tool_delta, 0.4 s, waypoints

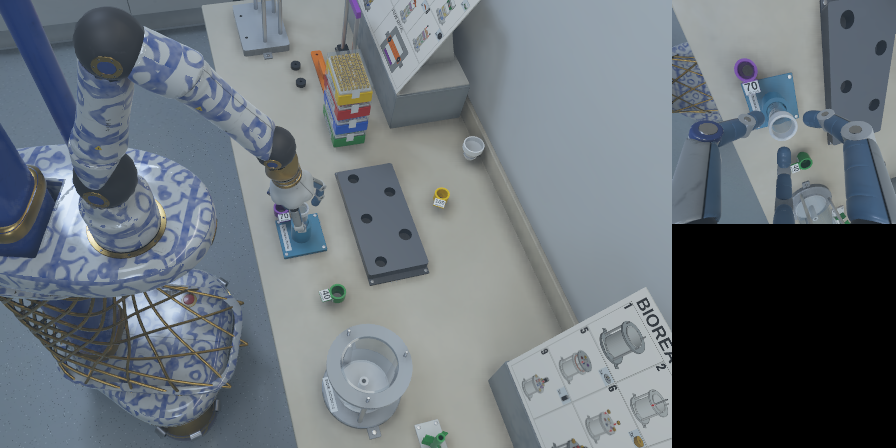R -5 1089 695, 19 97 11, 89 -13 -45, 51, tips 0 -34 146, 29 17 146, -29 17 147. Base. Camera 2013, 5 85 52, 100 -6 0

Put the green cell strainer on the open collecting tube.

R455550480475507518513t500494500i506503500m494503500 B500500500
